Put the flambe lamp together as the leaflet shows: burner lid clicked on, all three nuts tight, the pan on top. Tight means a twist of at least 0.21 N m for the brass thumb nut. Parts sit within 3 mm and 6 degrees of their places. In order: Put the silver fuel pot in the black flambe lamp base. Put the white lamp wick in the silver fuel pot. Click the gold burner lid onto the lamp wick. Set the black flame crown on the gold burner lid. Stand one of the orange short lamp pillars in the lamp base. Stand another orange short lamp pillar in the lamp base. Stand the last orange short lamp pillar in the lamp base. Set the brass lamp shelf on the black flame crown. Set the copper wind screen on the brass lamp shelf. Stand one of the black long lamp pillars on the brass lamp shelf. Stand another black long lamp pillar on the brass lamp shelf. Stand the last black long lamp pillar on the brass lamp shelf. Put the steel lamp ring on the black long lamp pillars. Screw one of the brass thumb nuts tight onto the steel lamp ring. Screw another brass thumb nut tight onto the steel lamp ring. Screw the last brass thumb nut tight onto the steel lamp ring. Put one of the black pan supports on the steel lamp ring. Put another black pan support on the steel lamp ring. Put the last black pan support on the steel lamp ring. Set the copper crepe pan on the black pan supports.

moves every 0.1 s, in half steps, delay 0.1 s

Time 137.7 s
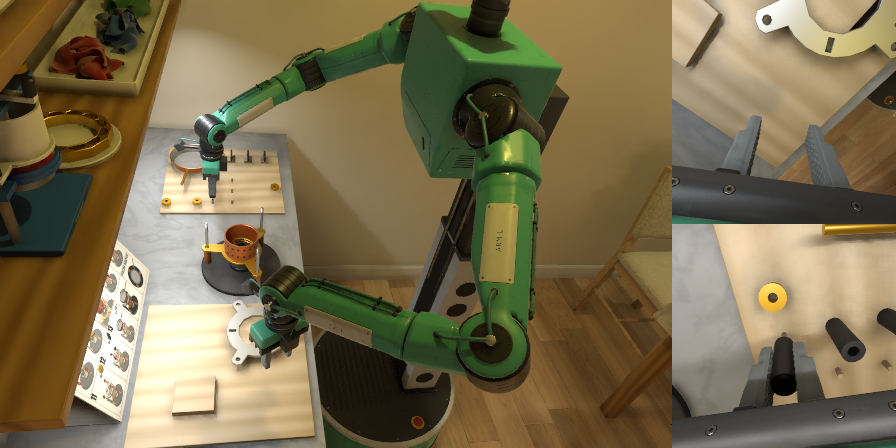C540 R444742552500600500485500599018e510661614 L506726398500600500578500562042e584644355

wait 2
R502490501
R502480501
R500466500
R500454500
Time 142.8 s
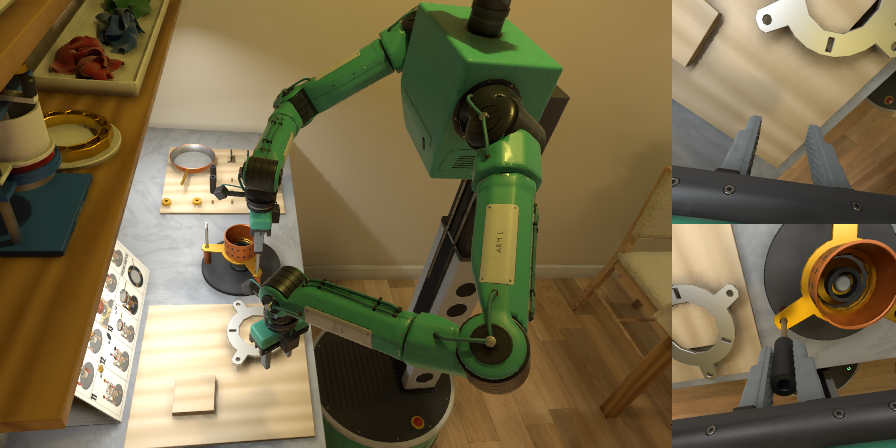C540 R487716470500600500485499599018e502667562 L506726398500600501578500562042e584644355

R502522504
R503524502
R503528502
R503528502
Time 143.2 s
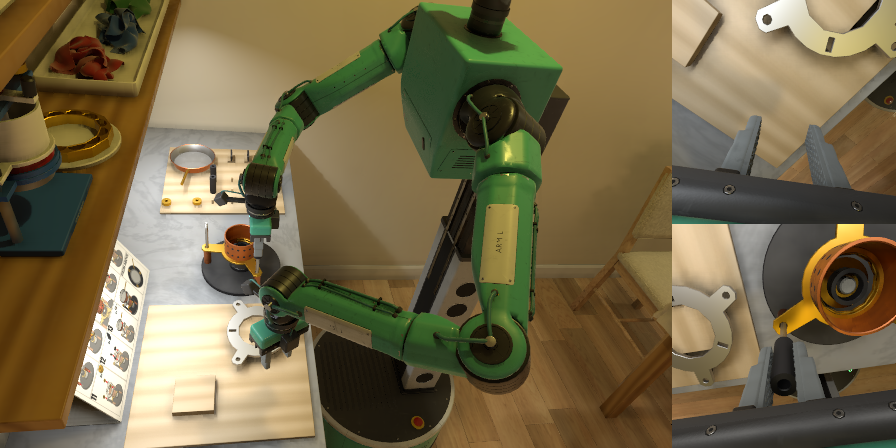C540 R487721470500600500485500599018e503669562 L506726398500600501578500562042e584644355

R500528503
R500528503
R502526504e502504497
R503522502
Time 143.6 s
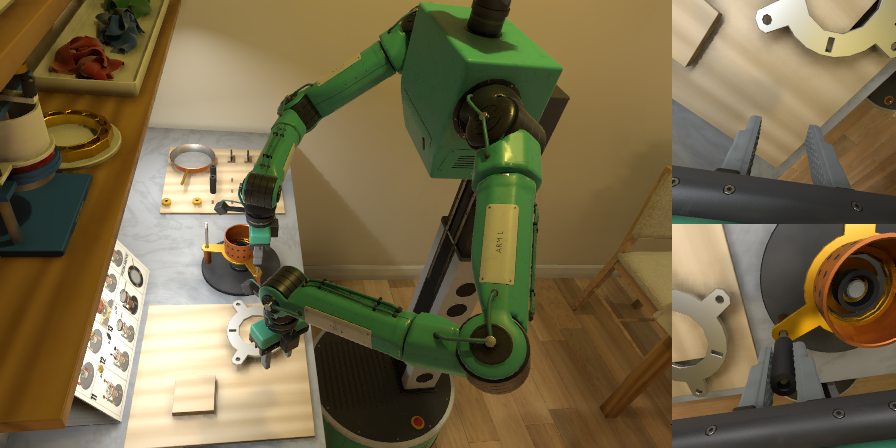C540 R487728470500600500485500599018e505671562 L506726398500600501578500562042e584644355

R502518504
R503516502
R502514504
R500508503
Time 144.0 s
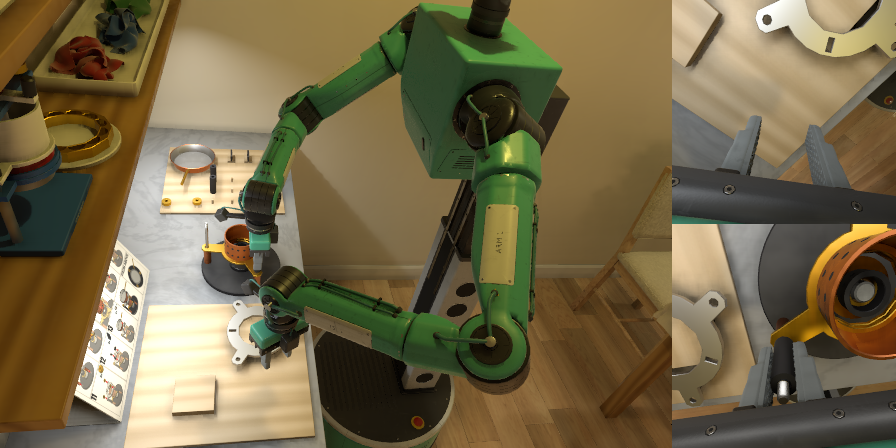C540 R487733470500600500485500599018e506672562 L506726398500600501578500562042e584644355

R500502503
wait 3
R502498504
hold
hold
R502498504500500500518
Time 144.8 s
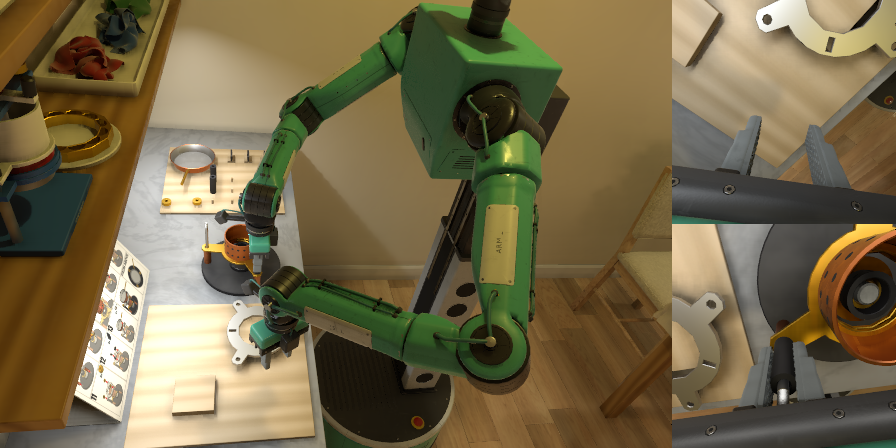C540 R487734470500600500485500599018e506672562 L506726398500600501578500562042e584644355

hold
hold
R500498503
R500494503
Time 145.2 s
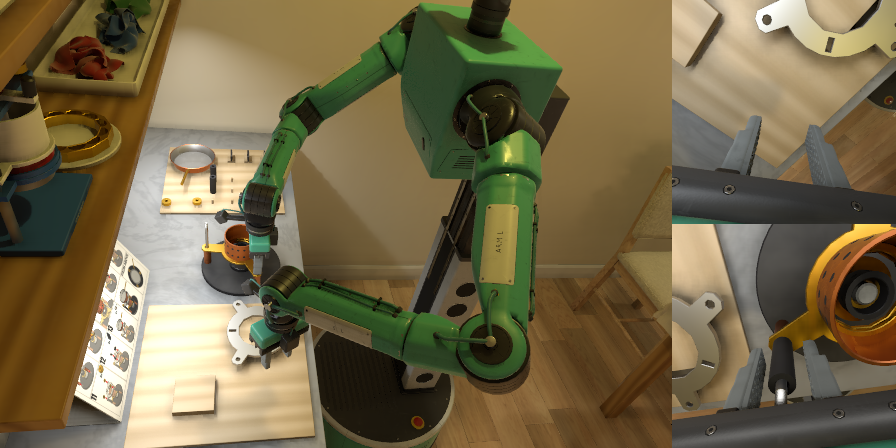C540 R487734471500600500485500599036e506672562 L506726398500600501578500562042e584644355

R502488501
R502478501
R500464503
R500448503
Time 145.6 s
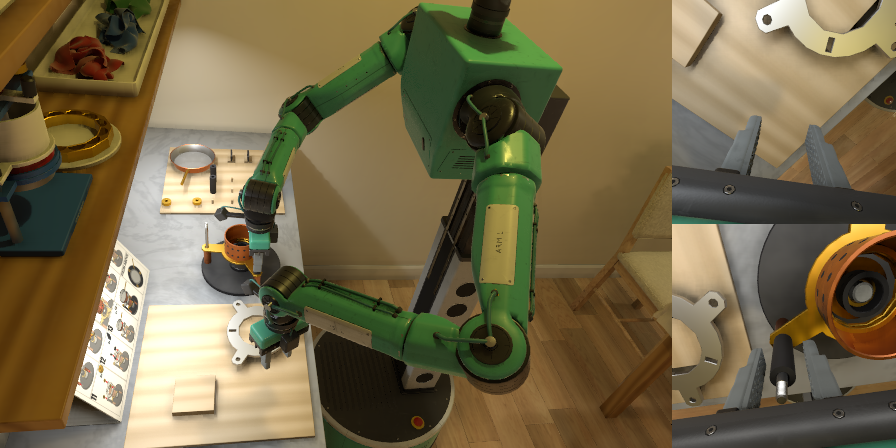C540 R487729471500600500485500599036e505671562 L506726398500600501578500562042e584644355

R500434503
R498422506e476470502
R496414512
R487430530
